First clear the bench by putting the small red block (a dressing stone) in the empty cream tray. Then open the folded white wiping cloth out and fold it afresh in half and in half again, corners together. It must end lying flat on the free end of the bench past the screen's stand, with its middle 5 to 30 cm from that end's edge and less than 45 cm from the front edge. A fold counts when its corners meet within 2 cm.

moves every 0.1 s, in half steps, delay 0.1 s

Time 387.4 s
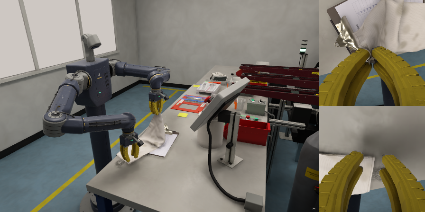C522 R455686511500600500426500433032e378611475 L492650583500600500439500421002e506605667

hold
hold
hold
hold
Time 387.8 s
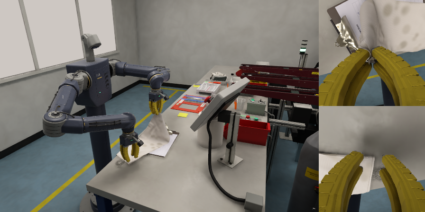C522 R454686510500600500426500433032e378611475 L492650583500600500439500421002e506605667

hold
R493520506
R487542509
R484548510
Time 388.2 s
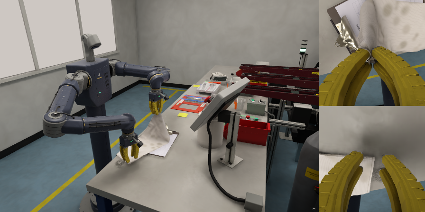C522 R453689511500600500426500433032e377612475 L492650583500600500439500421002e506605667

R488542508
R493532506
R499522502
R500512500
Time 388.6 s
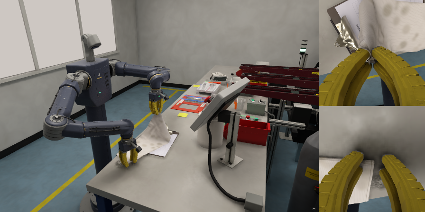C522 R451697513500600500426500433032e377616475 L492650583500600500439500421002e506605667

hold
hold
hold
hold
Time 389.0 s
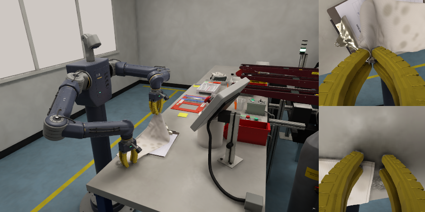C522 R452698513500600501426501433031e377616475 L492650583500600500439500421002e506605667

hold
hold
hold
hold
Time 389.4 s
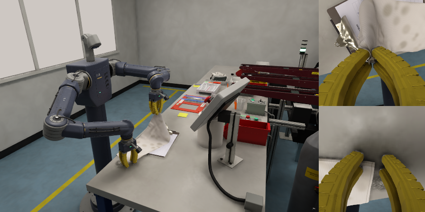C522 R452698513500600501426501433031e377616475 L492650583500600500439500421002e506605667

hold
hold
hold
hold
hold
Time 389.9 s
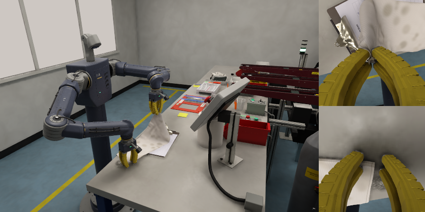C522 R452698513500600501426501433031e377616475 L492650583500600500439500421002e506605667

hold
hold
hold
hold
hold
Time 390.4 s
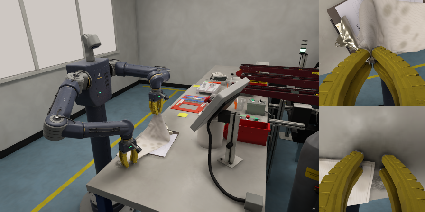C522 R452698513500600501426501433031e377616475 L492650583500600500439500421002e506605667

hold
R498504499497502501483
hold
R500504500500500500500
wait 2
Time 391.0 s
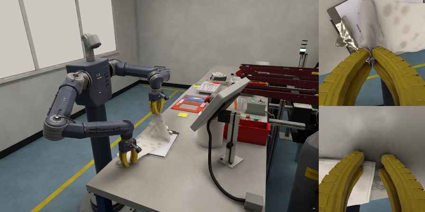C522 R452698513500600501426501433025e377616475 L492650583500600500439500421002e506605667

hold
R498502499497500501491
R498502499497500501491
R501502498500500500494
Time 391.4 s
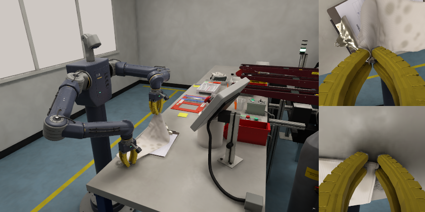C522 R451698513500600500426500433011e377616476 L492650583500600500439500421002e506605667

R501502498500500500495
R500502500500500500495
R500502500500500500495
hold
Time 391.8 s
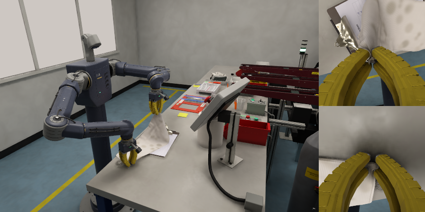C522 R451698513500600500426500433005e377616476 L492650583500600500439500421002e506605667

hold
R500500500
hold
hold
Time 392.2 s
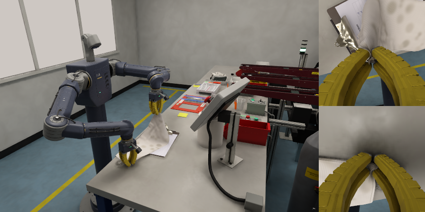C522 R451698513500600500426500433004e377616476 L492650583500600500439500421002e506605667

hold
hold
hold
hold
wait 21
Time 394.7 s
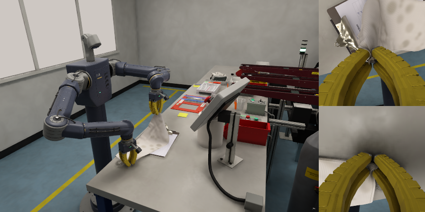C522 R451698513500600500426500433004e377616476 L492650583500600500439500421002e506605667

hold
hold
hold
hold
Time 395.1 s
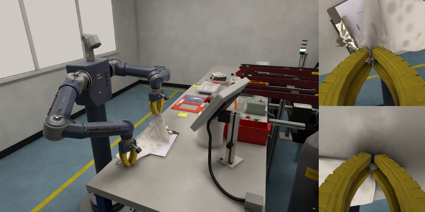C522 R451698513500600500426500433004e377616476 L492650583500600500439500421002e506605667

hold
hold
hold
hold
hold
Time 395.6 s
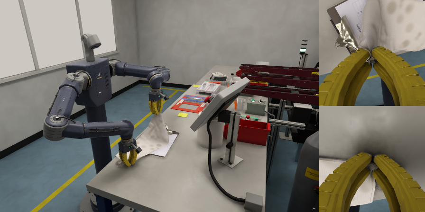C522 R451698513500600500426500433004e377616476 L492650583500600500439500421002e506605667

hold
hold
hold
hold
hold
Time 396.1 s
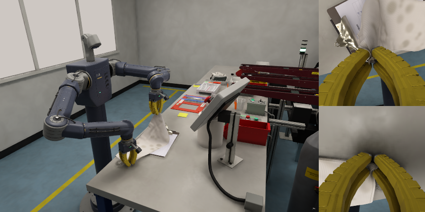C522 R451698513500600500426500433004e377616476 L492650583500600500439500421002e506605667

hold
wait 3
R500500500500500500512
hold
hold
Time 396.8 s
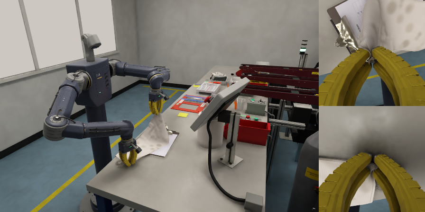C522 R451698513500600500426500433004e377616476 L492650583500600500439500421002e506605667

hold
R500502500
hold
R500502500500500500491
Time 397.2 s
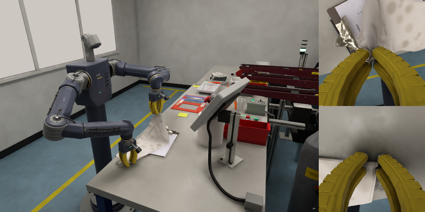C522 R451698513500600500426500433017e377616476 L492650583500600500439500421002e506605667

R500502500500500500491
R500502500500500500482
hold
R500502500
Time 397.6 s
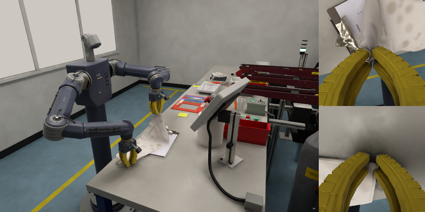C522 R451698513500600501426500433010e377616475 L492650583500600500439500421002e506605667

hold
hold
hold
hold
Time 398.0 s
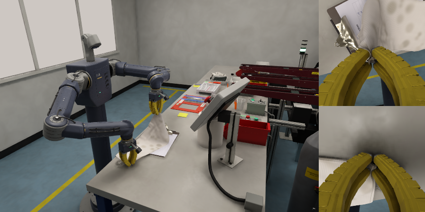C522 R451698513500600501426500433001e377616476 L492650583500600500439500421002e506605667

hold
hold
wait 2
R510494498 L508506506e499514506
R518488495 L517512512
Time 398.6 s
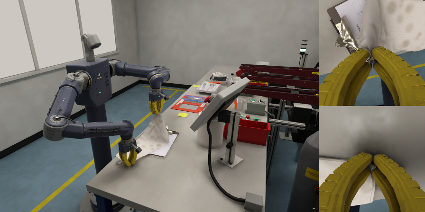C522 R451698513500600501426500433001e377616476 L492650583500600500439500421002e506605667

R527490493500498500500 L526522521
R529494494500496500500 L529528524
R532498493500496500500 L533532528
R535498492498496499500 L536532532
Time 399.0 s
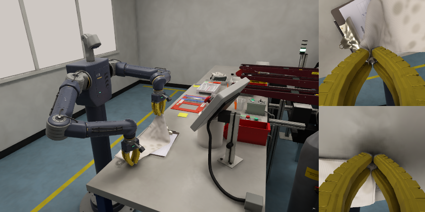C522 R456696511500600501427500432001e380616476 L497654587500600500439500421002e507610671

R537498491498496499500 L536534532e500540535
R535500492500496500500 L536536532
R535500492500496500500 L534538531
R535498492 L535534529
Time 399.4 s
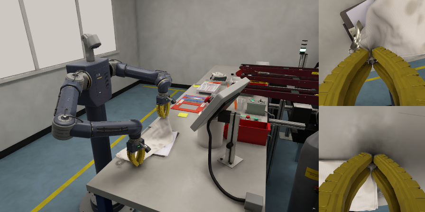C522 R464696510500600500429500430001e386617477 L505662594500600500439500421002e507618679

R534500493500496500500 L531536527
R532500493 L529542524
R530502492498496499500 L526544521500502500500e491544520
R530502492498496499500 L522546519500504500500
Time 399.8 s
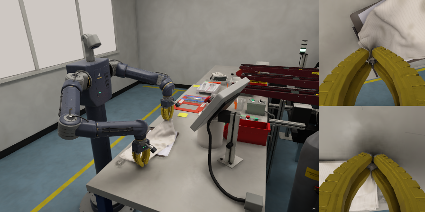C522 R471696508500600501430500428001e392617479 L512670600500600500439500421002e506624685

R529504494498496499500 L522548519
R528502495500496500500 L521548516499502497500
R529502494500496500500 L521546516
R527502493 L519542515500502500500
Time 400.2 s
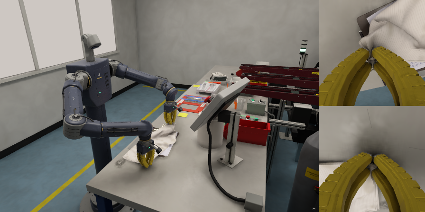C522 R478696506500600500433500426001e398618481 L517680604500600500437500422002e504633688

R517502497 L511528509500502500500
R505500498
L499500502
R500500500500498500500
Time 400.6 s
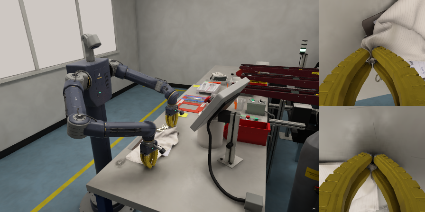C522 R481697506500600500433500425001e401618482 L519686606500600500436500423002e502637690

hold
hold
hold
hold
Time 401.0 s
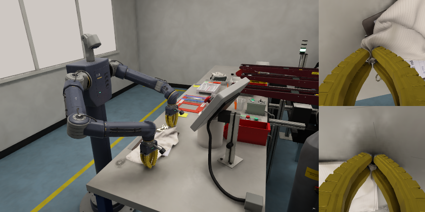C522 R481697506500600500434500425002e401618482 L519686606500600500436500423002e502637690

hold
hold
hold
hold
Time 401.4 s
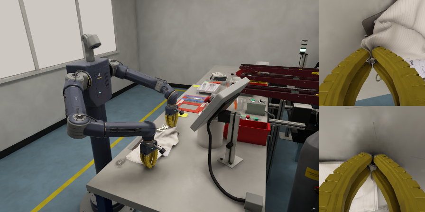C522 R481697506500600500434500425002e401618482 L519686606500600500436500423002e502637690

hold
hold
hold
hold
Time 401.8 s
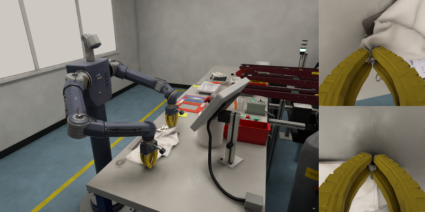C522 R481697506500600500434500425002e401618482 L519686606500600500436500423002e502637690

hold
hold
hold
hold
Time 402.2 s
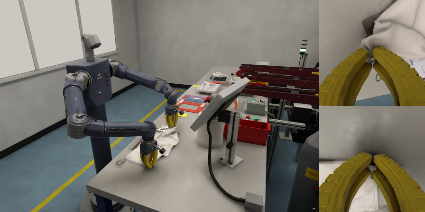C522 R481697505500600500434500425002e401618482 L519686606500600500436500423002e502637690

hold
hold
hold
hold
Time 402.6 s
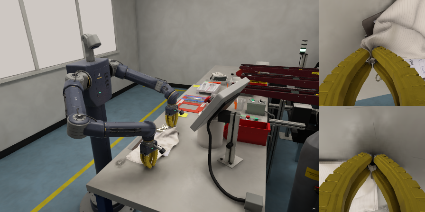C522 R481697505500600500434500425002e401618482 L519686606500600500436500423002e502637690

hold
hold
hold
hold
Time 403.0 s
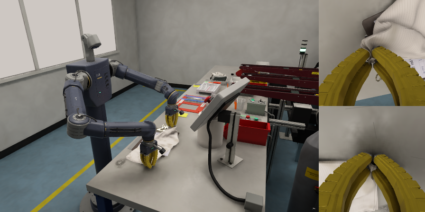C522 R481697506500600500434500425002e401618482 L519686606500600500436500423002e502637690

hold
hold
hold
hold
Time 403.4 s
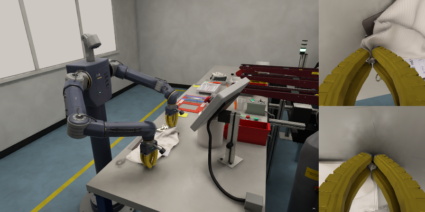C522 R481697506500600500434500425002e401618482 L519686606500600500436500423002e502637690

hold
hold
hold
hold
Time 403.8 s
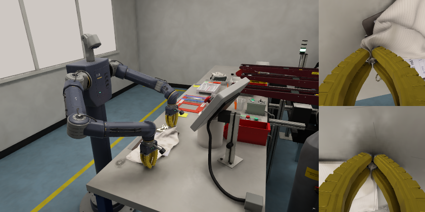C522 R481697505500600500434500425002e401618482 L519686606500600500436500423002e502637690

hold
hold
hold
hold
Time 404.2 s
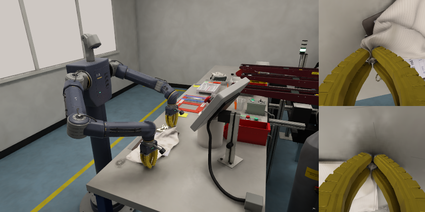C522 R481697505500600500434500425002e401618482 L519686606500600500436500423002e502637690

hold
hold
hold
hold
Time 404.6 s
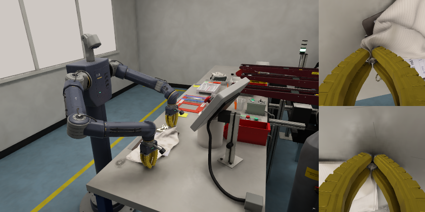C522 R481697506500600500434500425002e401618482 L519686606500600500436500423002e502637690

hold
hold
hold
hold
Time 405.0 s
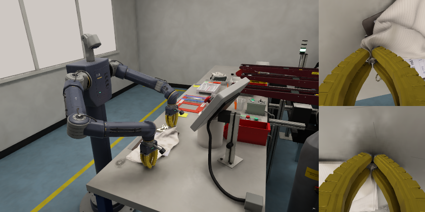C522 R481697506500600500434500425002e401618482 L519686606500600500436500423002e502637690

hold
hold
hold
R504500511 L507502510e497510507
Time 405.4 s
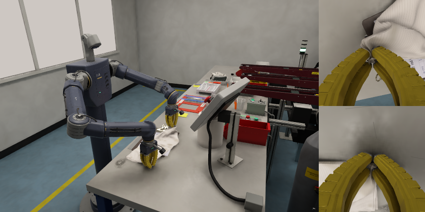C522 R481697506500600500434500425002e401618482 L519686606500600500436500423002e502637690

R508500521 L514506522
R509500524 L516510527
R508500521 L513512525
R507500519501498498500 L510516522
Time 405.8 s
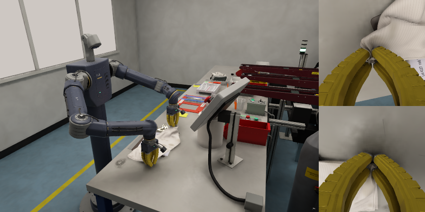C522 R483697509500600500434500425002e403619483 L522688610500600500437500423002e502639693

R507500519500496500500 L508518521500498500500
R507500519500496500500 L507520519
R506500516500496500500 L506520516500498500500
R504500511 L504512511
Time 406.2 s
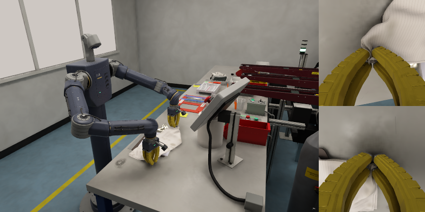C522 R484697513500600500436500423002e405619484 L523692615500600500437500422002e501641697

hold
hold
L500500500
hold
hold
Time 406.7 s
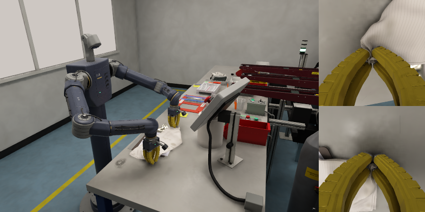C522 R485697514500600500436500423002e406619484 L524692616500600500438500422002e500642698

hold
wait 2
L500500500500500500534
hold
hold
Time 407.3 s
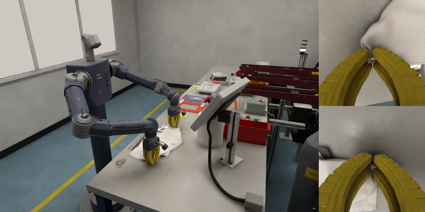C522 R485697514500600500436500423002e406619484 L524693616500600500438500422002e500642698

hold
hold
hold
hold
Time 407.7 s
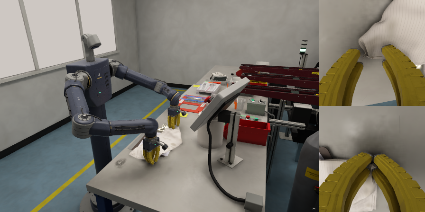C522 R485697514500600500436500423002e406619484 L524693616500600500438500422038e500642698

hold
L500496504
L503490512
L501476516
L492456512
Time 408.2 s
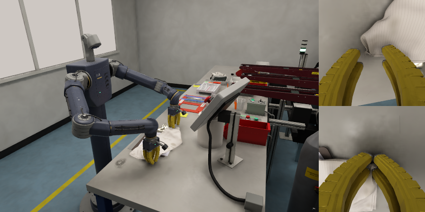C522 R485697514500600500436500423002e406619484 L524691617500600500438500422038e501642699

L481440502e516462507
L473436492e517458497
L462446476
L448462459502498501500
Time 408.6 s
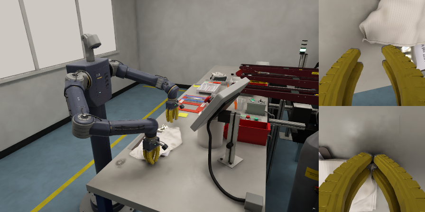C522 R485697514500600500436500423002e406619484 L519679617501600500438500422038e504634701

L436476442
L428486432e503486435
L424490426499498502500e497494428
L422494425e495492423
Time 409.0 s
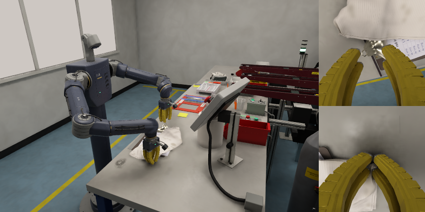C522 R485697514500600500436500423002e406619484 L505674604500600500439500421038e506628691

L424492426500498500500e492488422
L422492425500498500500e489488418
L423492423e485488416
L423494423499498502500e479488416
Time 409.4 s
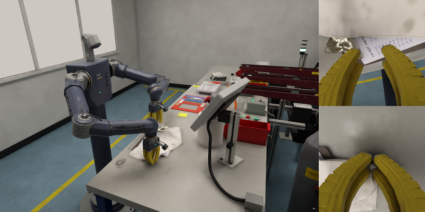C522 R485697514500600500436500423002e406619484 L489672588500600500440501420038e504626674

L424494426e474490416
L425496429500498500500e471494419
L430500431e468498422
L434508433498498499500e465504427
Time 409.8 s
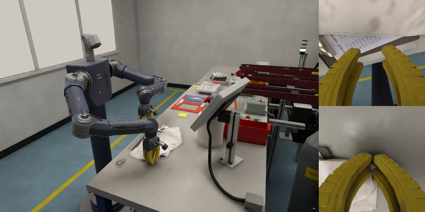C522 R485697514500600500436500423002e406619484 L472671572500600501441501419038e499623656

L440514438e462510434
L446522440497498501500e461518441
L450528445e459522446
L455532449e457526450
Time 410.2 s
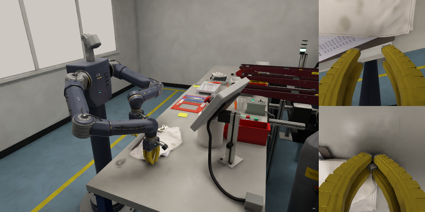C522 R485697514500600500436500423002e406619484 L460675559500600500442500418038e491625640

L455534449e455528453
L457534450500498500500e453526454
L457534450e451526454
L457534450
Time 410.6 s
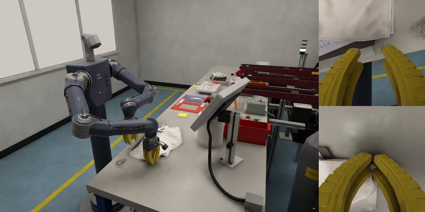C522 R485697514500600500436500423002e406619484 L451682548500600501443501418038e481630629

L465528460
L483514479
L495504496
hold
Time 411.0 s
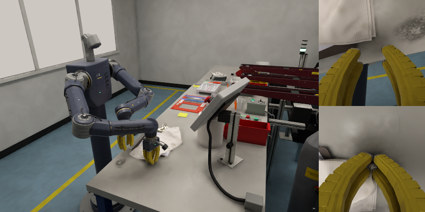C522 R485697514500600500436500423002e406619484 L445687541500600501443501418038e472633622

hold
hold
hold
hold
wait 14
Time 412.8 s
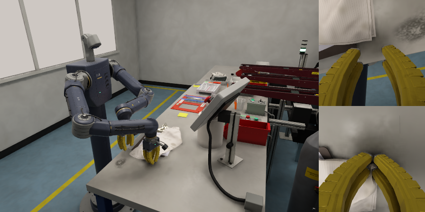C522 R485697514500600500436500423002e406619484 L445687541500600500443500418038e473633622

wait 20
L509520495500498500500
L518538490
L518542490500496500500
L512536492
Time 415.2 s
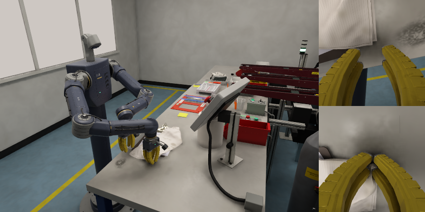C522 R485697514500600500436500423002e406619484 L447691540500600501444500417038e471636622

L506530496e499506502
L503524499e505496502
L502512501e505496502
hold
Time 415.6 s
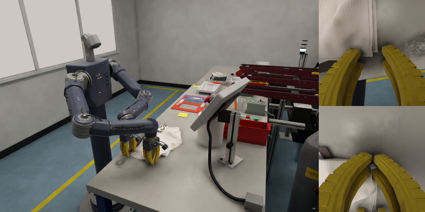C522 R485697514500600500436500423002e406619484 L448697539500600500445500417037e470637622

hold
hold
hold
hold
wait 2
